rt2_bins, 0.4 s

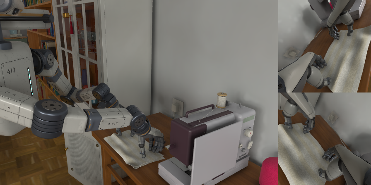R 525 112 16, 0 2 -100, 41 91 2, 36, tips 16 22 124, 21 73 125, 4 73 125, -13 74 122, -27 75 110. L 405 235 16, 1 1 -100, -98 -19 -1, 38, tips 14 -19 125, 21 -72 126, 4 -73 125, -13 -74 121, -27 -76 109. Camera 651 -641 512, -20 93 -32, 98 21 0

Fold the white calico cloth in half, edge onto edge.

0 129 127 128 128 128 125 153 128 128 128 128 128 128 128 128 128 128 128 128 128 128 128 130 127 128 128 128 125 157 129 127 127 128 128 128 128 128 128 128 128 128 128 128 128
